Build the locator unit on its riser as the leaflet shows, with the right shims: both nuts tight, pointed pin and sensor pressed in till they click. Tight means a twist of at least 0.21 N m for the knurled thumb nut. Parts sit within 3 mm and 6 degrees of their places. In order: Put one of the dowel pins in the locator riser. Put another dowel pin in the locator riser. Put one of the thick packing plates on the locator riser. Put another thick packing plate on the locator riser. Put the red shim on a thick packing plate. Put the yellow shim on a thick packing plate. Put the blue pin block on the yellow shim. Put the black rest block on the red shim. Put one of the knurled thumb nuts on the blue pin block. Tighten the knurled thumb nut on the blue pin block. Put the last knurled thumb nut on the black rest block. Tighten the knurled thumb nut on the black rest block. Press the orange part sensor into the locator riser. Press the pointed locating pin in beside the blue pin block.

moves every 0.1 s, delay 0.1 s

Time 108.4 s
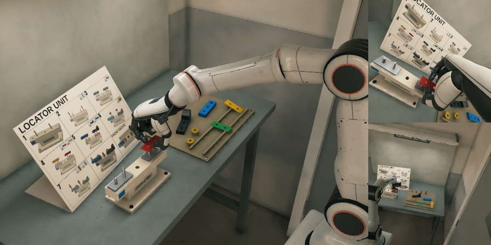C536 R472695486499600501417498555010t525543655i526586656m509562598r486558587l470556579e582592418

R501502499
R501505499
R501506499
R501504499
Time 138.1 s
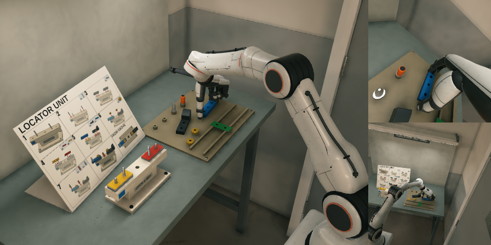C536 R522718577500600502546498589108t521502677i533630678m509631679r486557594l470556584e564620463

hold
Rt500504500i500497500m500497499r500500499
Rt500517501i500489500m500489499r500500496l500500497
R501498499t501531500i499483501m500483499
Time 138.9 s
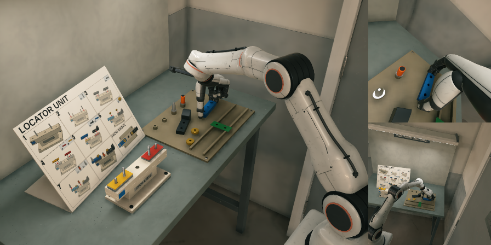C536 R522717577500600502546498589102t521505677i533628678m509628678r486557589l470557580e564619463

R500481500m500481498r500501496l500501497
R500483499
R500490499r500501496l500501497
hold
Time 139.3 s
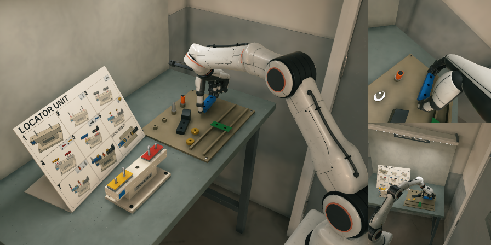C536 R522711578500600502546498589102t521505677i533627678m509628678r486558584l470558576e564618461

hold
R497485491500496500500t502537498r499502498l500501498
R494473483500492500500
R491469478500487500500
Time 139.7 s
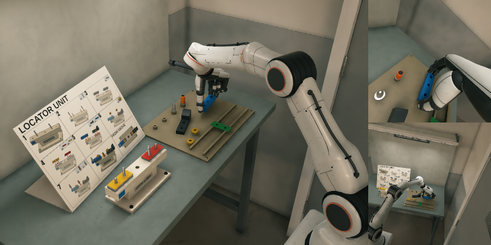C536 R521709576501600501544498590102t521505677i534627678m509628678r486559581l469559573e565617460

R489477478500484500500
R487482478500482500500
R486484476500482500500
R486485475499482501500
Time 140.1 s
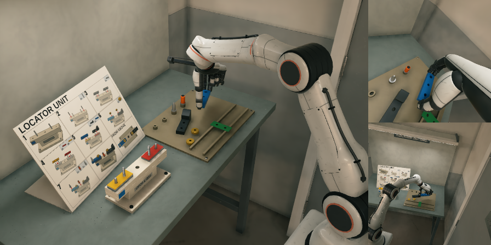C536 R515698566501600502519498598102t521505677i534627678m509628678r486560580l469560572e571605448

R485486474499482501500
R485487475499482501500
R485488474499481501500
R486489474500482501500
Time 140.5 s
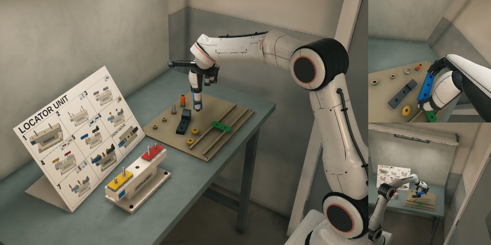C536 R509694557500600502495498600102t521504677i534627678m509628678r486560580l469560572e574601442

R487489473500482501500
R486490472499482501500
R485490473499482501500
R485492473499482501500
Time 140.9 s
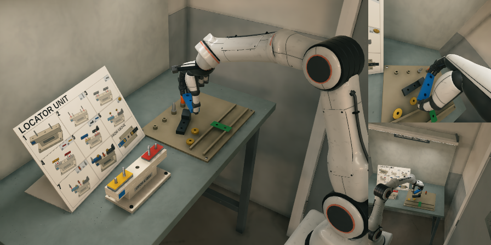C536 R503690545500600502468498595102t521504677i534627678m509628678r486560580l469560572e579596435

R485493473499482500500
R485494473499482500500
R484494473499482501500
R485493473498482501500
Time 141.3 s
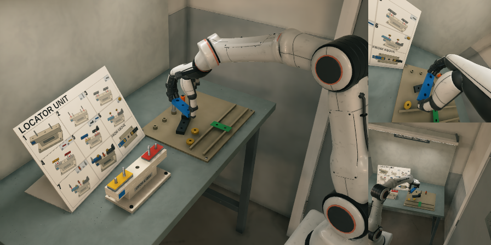C536 R495687532500600502440498580102t521504677i534627678m509628678r486560580l469560572e582594429

R486493473498482501500
R486494473499482501500
R485494473499482501500
R485494473498482501500
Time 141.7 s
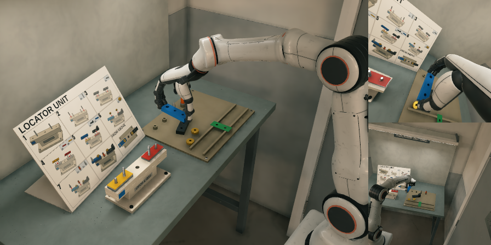C536 R489686522499600502423498564102t521504677i534627678m509628678r486560580l469560572e583593427

R486495473498481501500
R486496473499481501500
R485497472499482501500
R484496472498482500500
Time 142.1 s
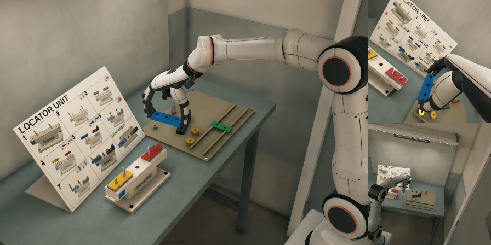C536 R483684510499600502408498539102t521504677i534627678m509628678r486560580l469560572e582593426

R484496472498482500500
R484495472498482501500
R485495472498482501500
R485496472499482500500
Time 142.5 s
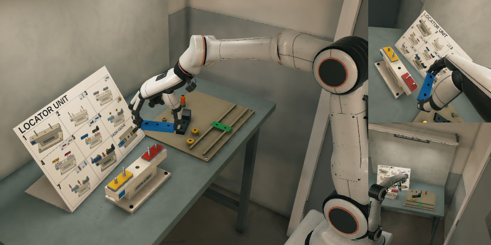C536 R476683499499600501401499513102t521504677i534627678m509628678r486560580l469560572e580594427

R485498472499482500500
R486498472498482500500t503537497r500501499
R485498472498481501500
R485497472498481501500
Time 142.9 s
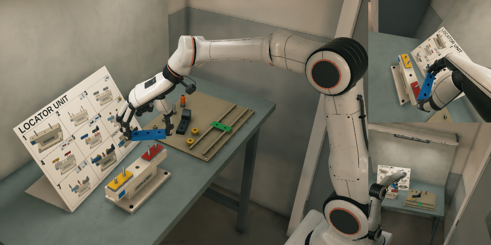C536 R469683487499600500401499486102t522504677i534627678m509628678r486560580l469560572e576595428

R485498472499482500500
R485498473499482500500
R485499473498482500500
R485498473498482500500
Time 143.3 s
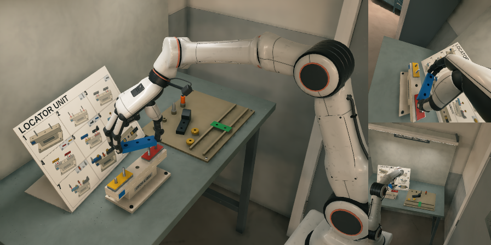C536 R461682473499600500411499455102t523505677i534628678m509627678r486561579l469560572e569598431

R486498473499482500500
R486499473499482500500
R486500474499483500500
R486500474499483500500
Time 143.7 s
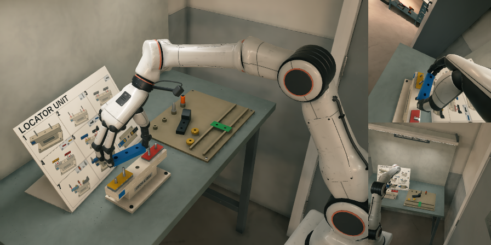C536 R455683463499600499424499435102t523505677i534628678m509627678r486561579l469560572e563601432

R487501475499483500500
R490504481499487500500t500537498
R494507488499493500500
R499504495
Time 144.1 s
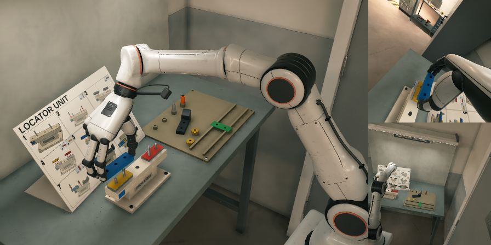C536 R449685452500600499443499418102t522505677i534627678m509627678r486561579l469560572e553607432

hold
R502497501500500500500
hold
R501498500
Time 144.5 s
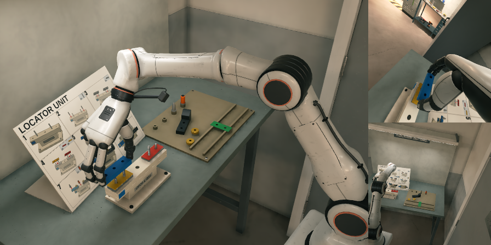C536 R449686451500600499444499417102t522504677i534627678m509627678r486561579l469560572e553607433

hold
hold
R502498500
R503498500
hold
